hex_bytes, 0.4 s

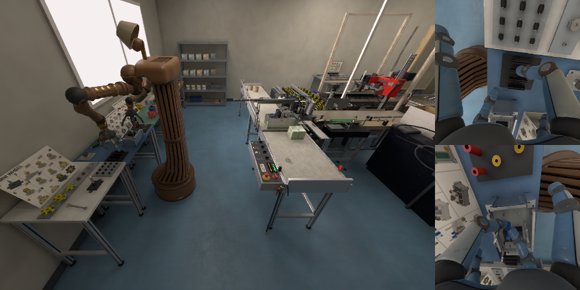R -1021 922 1746, -11 99 -9, 62 0 -79, 8, tips 0 -14 178, 116 0 177, 0 14 178, -116 0 177. L -1003 903 1252, 0 100 0, -61 0 -80, 59, tips 0 40 179, 140 0 163, 0 -39 179, -145 0 159. Base. Camera 1101, 0 58 82, 100 0 0

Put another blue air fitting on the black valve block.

624B7983E8137EA8A5FFF80080080080080080080080080080080080080680A804800800800B2E800800800800800800800800800800800800800800800
